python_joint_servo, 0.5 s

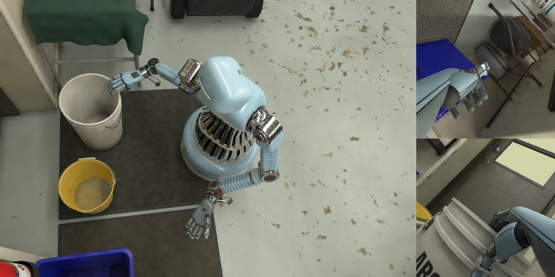R joints 6 7 89 61 109 -75 -113, 233 -576 386, 51 -21 -83, 80 -24 55, 69, tips 16 46 128, 24 132 127, 7 132 127, -11 132 122, -27 137 106. L joints 22 27 -42 77 74 66 133, 557 214 469, 51 5 86, -84 -14 51, 0, tips 66 -134 67, 24 -123 113, 5 -129 120, -14 -121 115, -34 -105 97. Torso joints 73. Camera 856 207 2078, -39 -13 -91, -59 79 14
right.servo_j([0.105, 0.122, 1.549, 1.071, 1.906, -1.304, -1.964])
right.gripper.move(0.069)
right.move_thumb(0.016, 0.046, 0.128)
right.move_index(0.024, 0.132, 0.127)
right.move_middle(0.007, 0.132, 0.127)
right.move_ring(-0.011, 0.132, 0.122)
right.move_little(-0.027, 0.137, 0.106)
left.servo_j([0.381, 0.478, -0.733, 1.343, 1.298, 1.148, 2.326])
left.gripper.move(0.000)
left.move_thumb(0.066, -0.134, 0.067)
left.move_index(0.024, -0.123, 0.113)
left.move_middle(0.005, -0.129, 0.120)
left.move_ring(-0.014, -0.121, 0.115)
left.move_little(-0.034, -0.105, 0.097)
torso.move(0.073)

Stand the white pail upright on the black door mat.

right.servo_j([0.062, 0.064, 1.528, 1.301, 1.866, -1.246, -1.786])
right.gripper.move(0.072)
right.move_thumb(0.016, 0.044, 0.128)
right.move_index(0.025, 0.133, 0.127)
right.move_middle(0.007, 0.134, 0.127)
right.move_ring(-0.011, 0.134, 0.122)
left.servo_j([0.382, 0.478, -0.733, 1.342, 1.298, 1.148, 2.327])
left.move_thumb(0.066, -0.133, 0.068)
